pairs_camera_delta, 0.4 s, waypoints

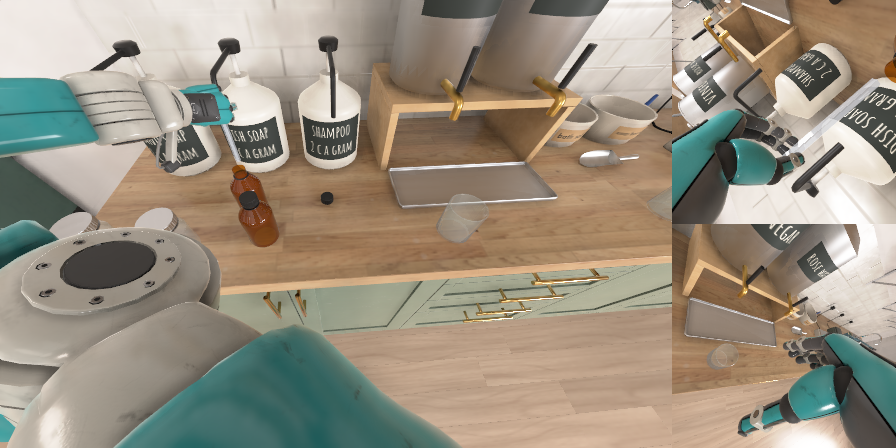R 172 -154 135, 0 60 80, 65 -60 46, 63, tips 10 -8 81, 14 69 82, 3 70 83, -8 70 80, -19 69 68. L -196 -185 374, -33 -45 83, -94 18 -27, 4, tips 10 -25 82, 14 -40 83, 2 -39 82, -7 -26 44, -14 -26 39. Camera 436, 0 -60 -80

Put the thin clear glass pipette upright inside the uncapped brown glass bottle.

R: position x=+1 y=+0 z=+0 | L: position x=-9 y=+4 z=+3 rotation rx=+1.4 ry=+0.2 rz=+1.1 grip=-4 thumb thumb_x=+0 thumb_y=-13 thumb_z=-6 index index_x=+0 index_y=+6 index_z=-2 middle middle_x=+1 middle_y=+6 middle_z=-3 ring ring_x=+0 ring_y=+0 ring_z=+0 little little_x=+0 little_y=+0 little_z=+0
